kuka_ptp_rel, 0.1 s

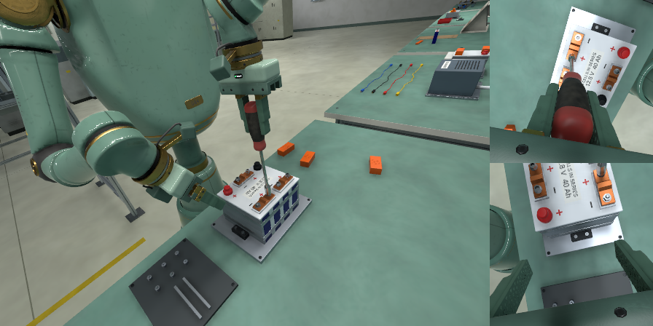R joints 5 19 -8 113 96 -127 -19, 346 -170 200, 1 50 -86, 100 -1 0, 94. L joints 96 4 -109 92 -114 85 157, 403 -35 309, 7 0 -100, -99 -8 -7, 29. Torso joints 525. Base. Camera 680 -335 504, -61 55 -57, 73 66 -15

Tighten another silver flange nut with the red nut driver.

L: PTP_REL {A1 0.11, A2 -0.06, A3 -0.26, A4 -0.13, A5 0.20, A6 -0.35, A7 -2.45}
L: GRIP(19.9)
